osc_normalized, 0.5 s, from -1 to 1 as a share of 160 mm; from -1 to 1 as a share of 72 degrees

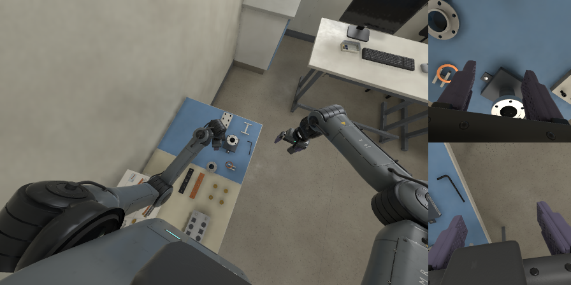R 587 -195 233, 0 0 -100, 0 -100 0, 94. L 453 144 134, 0 1 -100, 87 50 0, 60. Base. Camera 207 25 933, 29 16 -94, 47 -88 0

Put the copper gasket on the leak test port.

[0.000, 0.000, 0.000, 0.000, 0.000, 0.000, -1.00, -0.103, -0.237, -0.098, -0.003, -0.005, -0.291, -0.28, 0.000, 0.000, 0.000]
